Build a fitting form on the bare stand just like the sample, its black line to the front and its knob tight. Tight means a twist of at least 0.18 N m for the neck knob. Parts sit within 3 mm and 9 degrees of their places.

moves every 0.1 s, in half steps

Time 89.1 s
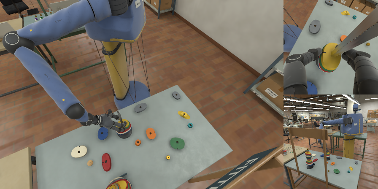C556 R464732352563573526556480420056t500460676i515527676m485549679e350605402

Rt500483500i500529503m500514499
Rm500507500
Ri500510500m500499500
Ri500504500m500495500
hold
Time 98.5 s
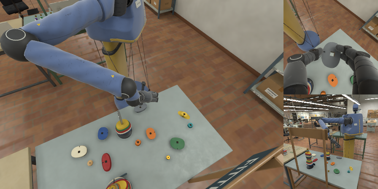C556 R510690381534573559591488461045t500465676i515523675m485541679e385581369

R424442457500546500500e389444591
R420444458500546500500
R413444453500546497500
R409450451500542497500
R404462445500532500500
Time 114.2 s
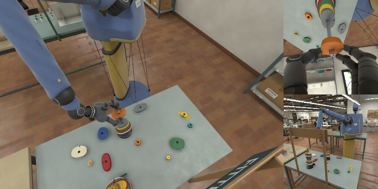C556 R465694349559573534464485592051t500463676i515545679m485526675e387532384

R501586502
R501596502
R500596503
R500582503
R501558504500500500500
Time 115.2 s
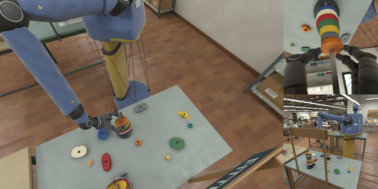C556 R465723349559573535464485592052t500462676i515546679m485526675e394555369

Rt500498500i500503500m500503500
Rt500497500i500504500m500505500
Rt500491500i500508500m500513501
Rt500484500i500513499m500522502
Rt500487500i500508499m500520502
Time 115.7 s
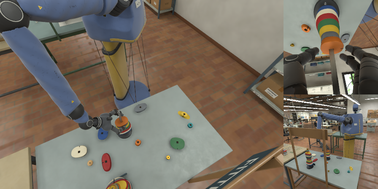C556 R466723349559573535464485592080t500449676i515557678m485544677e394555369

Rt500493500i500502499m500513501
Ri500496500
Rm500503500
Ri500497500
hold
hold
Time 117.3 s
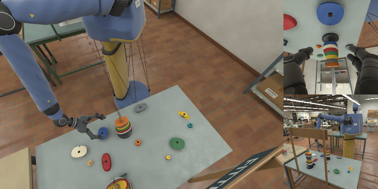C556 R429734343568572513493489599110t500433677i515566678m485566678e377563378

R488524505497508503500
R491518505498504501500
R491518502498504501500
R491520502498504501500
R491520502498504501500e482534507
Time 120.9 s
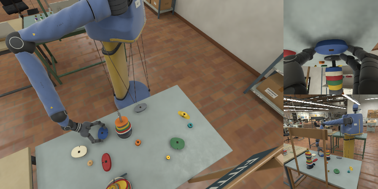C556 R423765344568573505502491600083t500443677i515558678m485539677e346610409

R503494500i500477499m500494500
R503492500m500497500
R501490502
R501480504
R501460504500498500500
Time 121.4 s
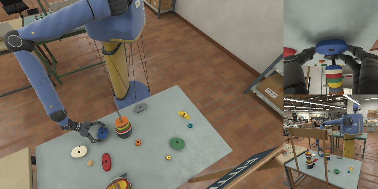C556 R423761344568573505502491600080t500444677i515558678m485535677e346608409

R504428507500488500500e499454496
R505402512500478500500e507426481
R506404513500468500500e525416455
R508420512502462499500
R509428511502460499500
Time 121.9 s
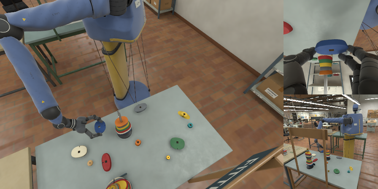C556 R423738347564574522476492597080t500444677i515558678m485535677e349587403

R510424512502452499500e563426426
R511414517502444499500e568436429
R513414518502446499500e572442434
R513428515503454497500e570448438
R512440511504462499500e572454439
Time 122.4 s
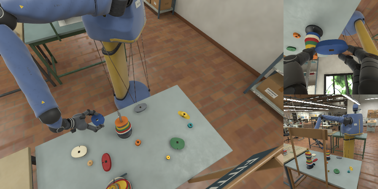C556 R425718351548574548436492576080t500444677i515558678m485535677e364566389

R512448508503466500500e574456442
R512452508503468500500
R512450508503468500500
R514450507502468499500
R512450508502468499500
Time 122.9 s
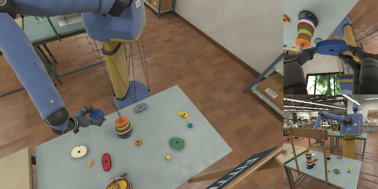C556 R427704353531574560416492553080t500444677i515558678m485535677e381551379

R512452508503468500500
R516452507503468500500
R521450506502468499500e569474468
R521448506500468500500e569474470
R521450506501468502500e572474471
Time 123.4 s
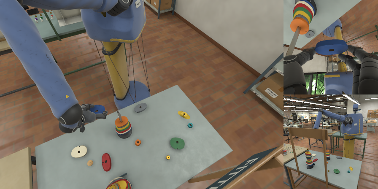C556 R431691354511574567404492525080t500444677i515558678m485535677e398538373

R526450506501466502500e576478470
R535450502503464500500e582480470
R540452498503462500500e585484470
R543454498503462500500
R556456495500460500500
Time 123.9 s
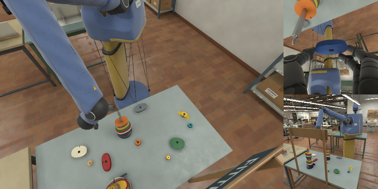C556 R441678353487573566401491490080t500444677i515558678m485535677e417529369

R568462490500460500500
R575466489501462502500
R583482493501470502500
R582500498502480499500
R561510501502490499500e551532473
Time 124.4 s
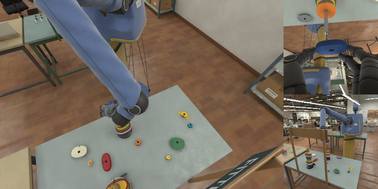C556 R463674351468573560408491462080t500444677i515558678m485535677e437529363

R535508502e547514484
R514504504e532506491
hold
hold
hold
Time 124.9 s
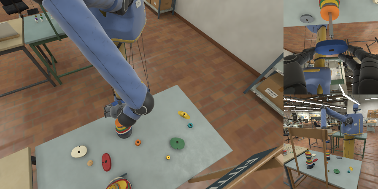C556 R466675351468573560408491462080t500444677i515558678m485535677e442530361

hold
hold
hold
R497496505
hold
hold
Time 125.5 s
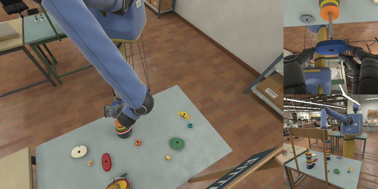C556 R466675351468573560408491462080t500444677i515558678m485535677e442530361

hold
R497504503500500503500
R496518501501502504500
R496528501501502504500
R496530501
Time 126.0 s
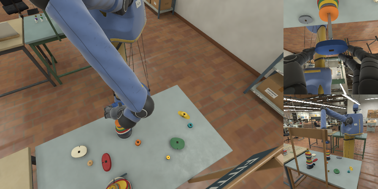C556 R465679351467572561408489463080t500444677i515558678m485535677e443534359

R498524501
R498516504
R497512505
R498510504
R498512504
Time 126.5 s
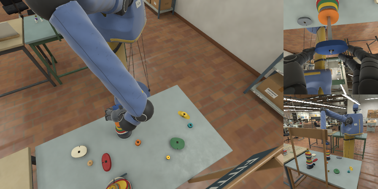C556 R465684350467572561408489463080t500444677i515558678m485535677e444538357

R498516504
R498526504
R498542504
R498560504
R498578504
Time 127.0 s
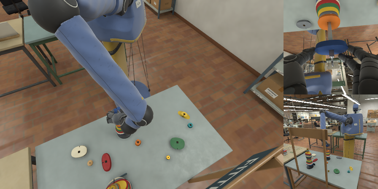C556 R466695350467572561408489463080t500444677i515558678m485535677e444547354

R497584503
R497582503
R498572504
R498550504
R498530504
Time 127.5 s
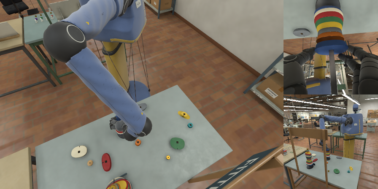C556 R465717350467571561408489463080t500444677i515557678m485535677e443567349

R500514506
R498504504500500500500t500509500i500488500
Rt500501500i500499500
Rt500499500i500501500m500501500
Rt500497500i500502500m500503500
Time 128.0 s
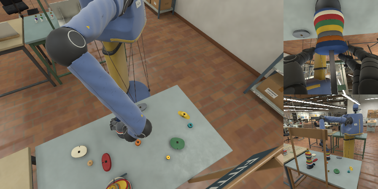C556 R465719350467571562408489463082t500443677i515559678m485536677e442571348

R498496504t500496500i500503500m500505500
Rt500493500i500507500m500512500
Rt500486500i500514500m500528501
Rt500491500i500510500m500526501
Rt500496500i500503500
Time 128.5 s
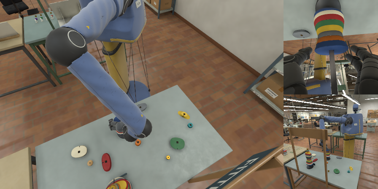C556 R465719350467571562408489463115t500430677i515572678m485564678e442571348

Rt500501500i500496500
hold
hold
Rm500501500
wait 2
R507484489t500498500i500502500m500502500e516506497
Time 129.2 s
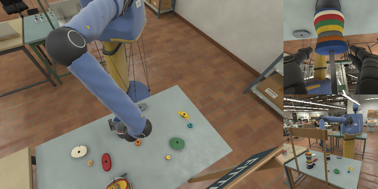C556 R466719350467571562408489463114t500431677i515568678m485567678e442571348

R521474472497500500500e526500496
R545470448489504496500m500502500e519500497
R562472434482508494500e512502498
R548480449479508494500e496498501
R531492474479506494500e480494504
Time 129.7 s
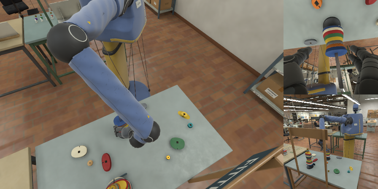C556 R478714335472580553406488469117t500430677i515569678m485569678e445567349

R522496486479506494500
R522496486479506494500
R522498486481506493500
R522498486481506493500
R530500483477508491500
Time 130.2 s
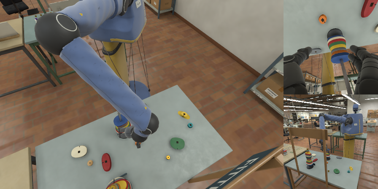C556 R486714330480590539403488477117t500430677i515569678m485569678e440561351

R547506478467512489500
R559512474457514486500
R577520474456518485500
R599532474459522485500
R600536479468520490500
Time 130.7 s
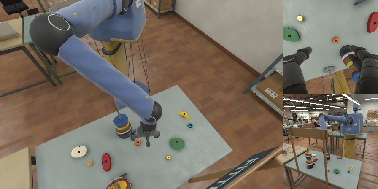C556 R507721322494600506400494496117t500430677i515570678m485569678e435563351

R581530487481514496500
R563524494486512499500
R554520496489512499500
R547518500489510499500
R537514503488506502500
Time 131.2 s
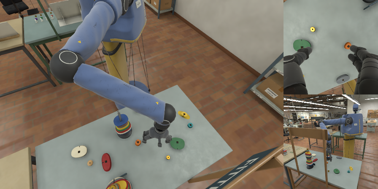C556 R524728319495600496400496508117t500429677i515570678m485569678e434591348

R528510505490504503500
R525508508490506503500
R525508508488506505500
R526510506488504505500
R525510505488504505500
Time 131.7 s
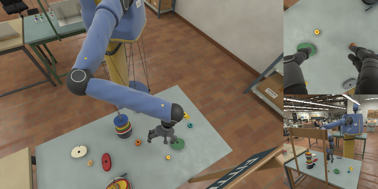C556 R532731319492599487401494513117t500429677i515570678m485569678e436615350

R525510505488506505500
R526508506490506503500e534538503
R525508508490504503500e537512497
R519506507487504503500e536504496
R515504508487504503500e529504497
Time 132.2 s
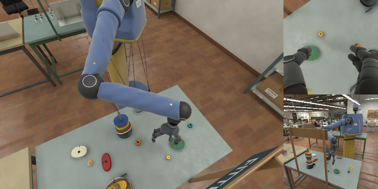C556 R538734320488596477402492519117t500429677i515570678m485569678e445623350

R514502507490502503500e529502497
R515504508490502503500e536498496
R516506507488504502500e536496496
R516504507488504502500e536496496
R515504508490504503500e539494496
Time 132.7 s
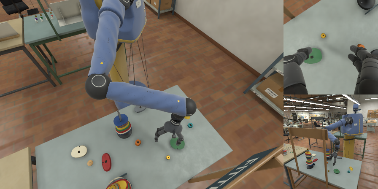C556 R543736321484593468403491523117t500429677i515570678m485569678e454622349

R515504508490504503500e541492496
R516504507488504505500e544492497
R515506508490502503500e546494498
R515504506490502503500e546490498
R515504506487504503500e552492500
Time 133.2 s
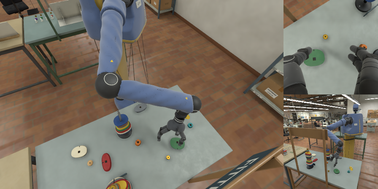C556 R548739322480589459404491527117t500429677i515570678m485569678e466619348

R521506509487504503500e564488501
R525512511487504503500e571490503
R526512509485504504500e573494506
R523512509485504504500e576494509
R523512512487504503500e580488511
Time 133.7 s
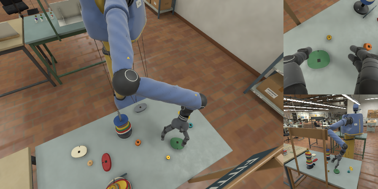C556 R554743324475582449406491532117t500429677i515570678m485569678e484615349

R523510512488504505500e580492514
R523510509487504506500e584496518
R526518509485504504500e590498523
R539540512487504503500e611506535
R547556512490504503500e617522545
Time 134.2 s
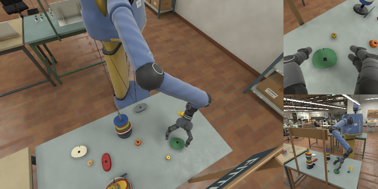C556 R563751326470575441407492537117t500429677i515570678m485569678e509613355

R535548510494502502500e578530536
R511532507497500500500
R497514503
hold
hold
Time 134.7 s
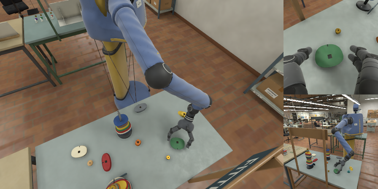C556 R566758326469573439408492538117t500429677i515570678m485569678e519617360

hold
hold
R500498503
R498500501
R498508501
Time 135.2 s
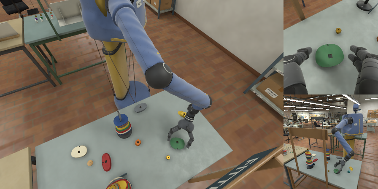C556 R567758326469573439408492537117t500429677i515570678m485569678e519618360

R498516501
R498522501
R497524503
R497516503
R498508501t500505500i500496500m500496500
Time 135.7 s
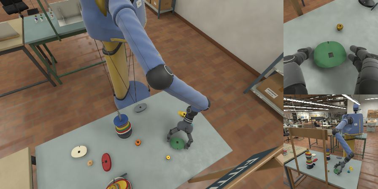C556 R566764326469573439408492538117t500430677i515569678m485569678e521621362

Rt500513500i500489500m500489500
Ri500488500m500489500
Ri500488500m500488500
Rt500492500i500488500m500501500
Rt500496500i500499500m500498500
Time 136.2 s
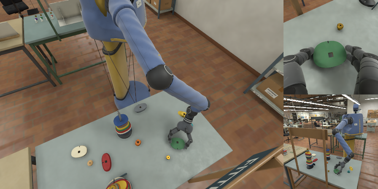C556 R566765326469573439408492537099t500435677i515552678m485561678e521622362

Rt500506500i500498500m500494500
Rt500519499i500491499m500484499
Rt500519499i500488499m500483499
Rt500517499i500489499m500480499
Rt500516499i500493499m500477499
